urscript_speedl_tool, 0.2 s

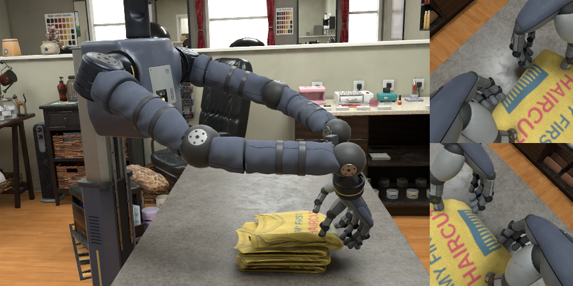R 261 464 998, -45 87 18, 86 37 34, 50, tips 15 13 124, 21 78 125, 4 79 125, -12 79 122, -27 82 111. L 273 466 1113, -57 82 -8, -74 -46 49, 49, tips 15 -14 124, 21 -78 125, 4 -79 125, -13 -79 122, -28 -78 109. Base. Camera 543, -1 23 97, 100 4 0

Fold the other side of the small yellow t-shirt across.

speedl(in_tool([0.002, -0.006, -0.005, 0.00, 0.00, 0.00]), a=5) # right
rq_move(144) # right
set_thumb([0.001, 0.016, 0.000]) # right
set_index([0.000, -0.017, 0.000]) # right
set_middle([0.000, -0.017, 0.000]) # right
set_ring([0.000, -0.017, 0.000]) # right
set_little([0.000, 0.020, 0.000]) # right
speedl(in_tool([0.005, 0.009, -0.006, 0.00, 0.00, 0.00]), a=5) # left
rq_move(146) # left
set_thumb([0.000, -0.012, 0.000]) # left
set_index([0.000, 0.017, 0.000]) # left
set_middle([0.000, 0.017, 0.000]) # left
set_ring([0.000, 0.017, 0.000]) # left
set_little([0.000, 0.020, 0.000]) # left
set_base([0.000, 0.000, 0.00])
